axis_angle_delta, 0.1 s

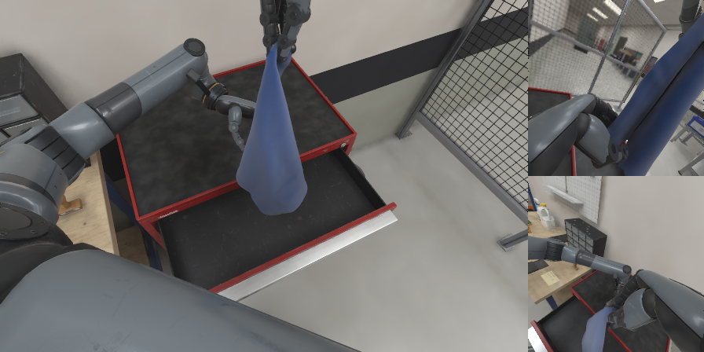R 451 125 1398, -34 2 -94, 45 88 -14, 0, tips 15 39 124, 24 50 125, 6 50 126, -13 48 121. L 483 176 1128, -72 -53 -45, -59 80 1, 32, tips 17 -22 124, 26 -71 125, 6 -71 124, -15 -71 121. Camera 116 24 1623, 50 18 -84, 34 -94 0

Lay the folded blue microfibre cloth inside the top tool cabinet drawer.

right position: 0.0 0.0 0.0; rotation: -0.12 0.36 0.93 0.1; gripper: 0.0; thumb: 0.7 3.8 -2.0; index: -0.2 -2.3 -1.2; middle: 0.0 -1.3 -0.7; ring: 0.0 0.0 0.0
left position: 0.0 0.0 0.0; gripper: 3.2; thumb: 0.0 0.0 0.0; index: 0.0 -0.1 0.0; middle: 0.0 -0.1 0.1; ring: 0.0 0.0 0.0
